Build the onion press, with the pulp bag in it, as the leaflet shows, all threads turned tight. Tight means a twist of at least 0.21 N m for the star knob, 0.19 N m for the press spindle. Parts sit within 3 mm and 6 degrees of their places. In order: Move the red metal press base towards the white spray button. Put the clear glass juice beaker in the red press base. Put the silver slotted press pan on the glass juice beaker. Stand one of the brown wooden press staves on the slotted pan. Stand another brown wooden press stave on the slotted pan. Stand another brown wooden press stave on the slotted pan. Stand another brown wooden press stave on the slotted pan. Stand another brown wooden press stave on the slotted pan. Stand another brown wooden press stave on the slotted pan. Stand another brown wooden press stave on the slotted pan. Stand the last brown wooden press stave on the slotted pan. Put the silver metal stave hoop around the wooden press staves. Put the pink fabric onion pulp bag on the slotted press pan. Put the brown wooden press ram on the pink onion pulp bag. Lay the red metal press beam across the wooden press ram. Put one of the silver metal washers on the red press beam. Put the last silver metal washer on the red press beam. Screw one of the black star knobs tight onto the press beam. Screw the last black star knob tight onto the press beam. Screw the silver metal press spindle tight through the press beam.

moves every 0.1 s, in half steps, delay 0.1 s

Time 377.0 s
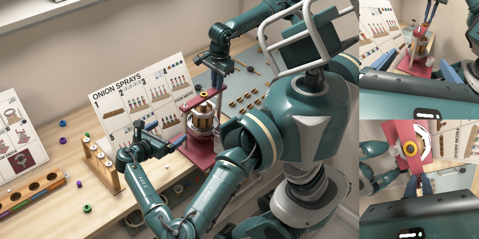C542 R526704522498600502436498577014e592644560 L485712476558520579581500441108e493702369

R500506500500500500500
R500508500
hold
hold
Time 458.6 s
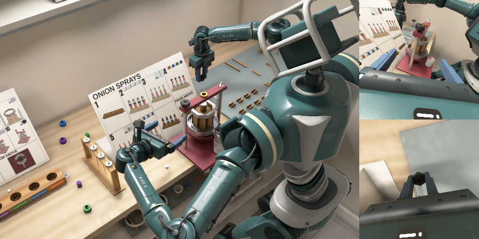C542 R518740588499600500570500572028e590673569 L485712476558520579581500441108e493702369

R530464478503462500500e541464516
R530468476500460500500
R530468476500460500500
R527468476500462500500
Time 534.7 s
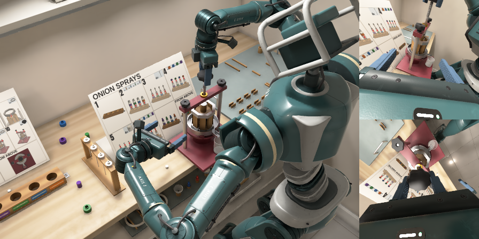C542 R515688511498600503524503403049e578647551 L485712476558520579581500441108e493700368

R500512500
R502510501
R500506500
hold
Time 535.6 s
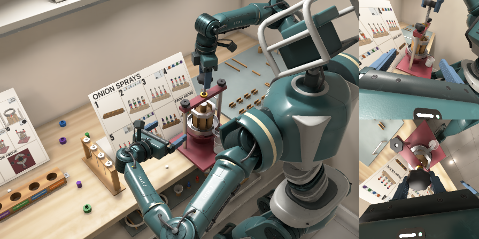C542 R515691512498600503524503403049e578648552 L485712476558520579581500441108e493700368

R500506500
R500506500
R500508500
R500508500
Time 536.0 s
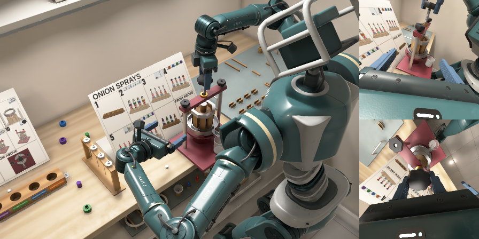C542 R515692512498600503523503403049e578649552 L485712476558520579581500441108e493700368

R500508500
R500508500
R499506502e501496498
R502504501
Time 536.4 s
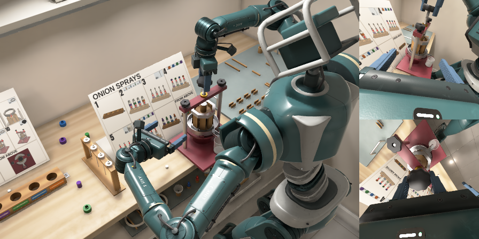C542 R515694512497600502524503403050e578649552 L485712476558520579581500441108e492700368

hold
hold
R502504501501516498505
R502502501500536500500
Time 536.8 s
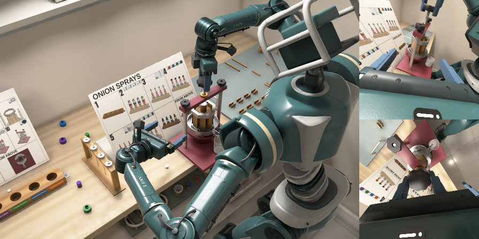C542 R515694512497600503520503402049e578648552 L485712476558520579581500441108e492700368

R502504501500566500500
R502504501497592500500
R502504501497606500500e508474491
R503502500497610500500
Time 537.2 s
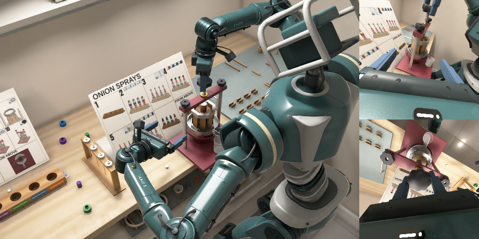C542 R515694511497600503461502408049e579645551 L485712476558520579581500441108e493700368

R503502500497610500500
R501502498497610500500
R501502498496610502500e508472484
R501502498497608503500
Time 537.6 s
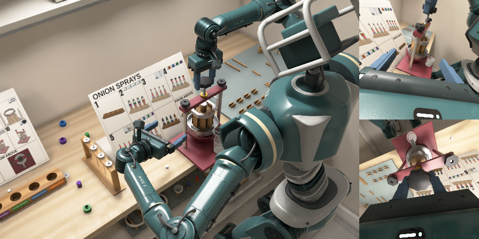C542 R515694511498600503407499464049e581639548 L485712476558520579581500441108e492700368

R501502498497608503500
R501500498497608503500
R501500498497610503500e509470476
R501500498496610502500
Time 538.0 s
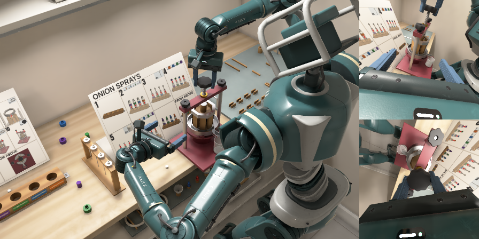C542 R514694511498600502409497540049e583633544 L485712476558520579581500441108e492700368

R500500500496608502500e508470471
R500500500497606503500
R500500500499610502500
R500500500499610502500
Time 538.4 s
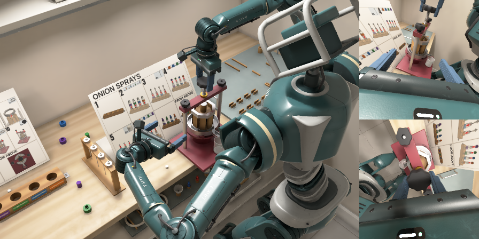C542 R514694512498600502464497593049e585627538 L485712476558520579581500441108e492700368

R500500500499608502500e506472464
R500498500499606502500
R500498500499608502500
R500498500499610502500e505476455
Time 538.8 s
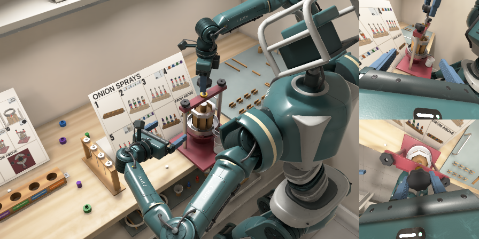C542 R514694512498600502541499591049e586622530 L485712476558520579581500441108e492700368

R500498500499608502500e503482464
R500498500499608502500e502490478
R499498502497608503500e502494488
R499498502497604503500e500498497
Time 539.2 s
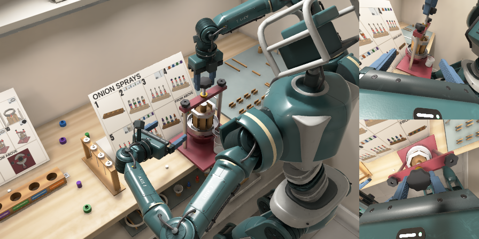C542 R515695512498600502594502535049e587619525 L485712476558520579581500441108e492700368

R500498500499580502500
R502500501499552502500e500502503
R502500501500526500500
hold
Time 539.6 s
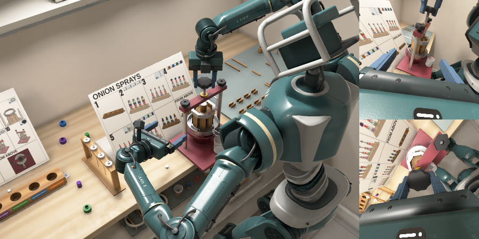C542 R515695512498600502600503493049e587620525 L485712476558520579581500441108e492700368

hold
R502500501500500500514
R502500501500500500513
hold
